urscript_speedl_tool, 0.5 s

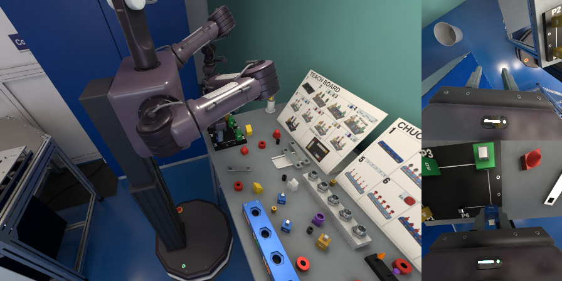R -27 644 750, 0 100 0, 25 0 -97, 27. L -54 565 1172, -1 100 0, -25 0 -97, 46. Base. Camera 707, -7 66 75, 99 11 0

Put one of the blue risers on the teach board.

speedl(in_tool([-0.001, 0.002, 0.022, 0.00, 0.00, 0.00]), a=5) # right
rq_move(255) # right
speedl(in_tool([0.000, 0.000, 0.000, 0.00, 0.00, 0.00]), a=5) # left
rq_move(149) # left
set_base([0.000, 0.000, 0.000])
